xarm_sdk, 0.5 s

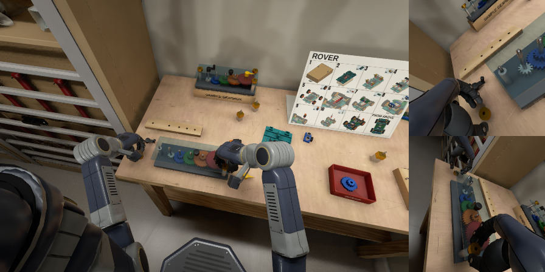R 400 6 85, 0 0 -100, 56 83 0, 17, tips 14 32 124, 24 62 125, 6 64 124, -11 43 55, -22 42 51. L 412 346 33, 0 0 -100, -100 1 0, 34, tips 15 -23 125, 24 -71 125, 6 -72 126, -10 -40 66, -21 -39 60. Base. Head 12 55. Camera 102 16 685, 56 12 -82, 21 -98 0
right.set_servo_cartesian([400.4, 5.6, 85.2, -179.8, 0.1, 145.8])
right.set_gripper_position(148)
right.move_thumb(13.8, 31.5, 123.9)
right.move_index(23.7, 62.2, 124.8)
right.move_middle(5.7, 64.2, 124.4)
right.move_ring(-10.6, 42.9, 55.4)
right.move_little(-22.2, 41.7, 50.7)
left.set_servo_cartesian([411.7, 345.5, 33.4, -179.9, 0.2, -90.4])
left.set_gripper_position(299)
left.move_thumb(15.0, -22.6, 124.7)
left.move_index(24.2, -71.2, 125.3)
left.move_middle(6.0, -71.5, 125.5)
left.move_ring(-9.6, -39.9, 65.7)
left.move_little(-21.4, -38.7, 60.0)
base.move(0.0, 0.0, 0.0)
head.move(12.0, 55.1)

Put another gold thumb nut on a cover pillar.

right.set_servo_cartesian([401.2, 7.3, 84.8, -180.0, 0.3, 106.8])
right.set_gripper_position(18)
right.move_thumb(14.9, 49.2, 117.9)
right.move_index(22.9, 55.8, 122.5)
right.move_middle(5.5, 53.8, 120.0)
right.move_ring(-10.7, 43.1, 55.2)
right.move_little(-22.0, 41.7, 50.7)
left.set_servo_cartesian([412.1, 345.8, 33.2, -179.9, 0.2, -90.4])
left.set_gripper_position(300)
left.move_thumb(15.1, -22.7, 124.7)
left.move_index(24.2, -71.3, 125.3)
left.move_middle(6.0, -71.3, 125.7)
left.move_little(-21.3, -38.6, 60.0)
base.move(0.1, 0.0, 0.0)
head.move(11.9, 55.0)
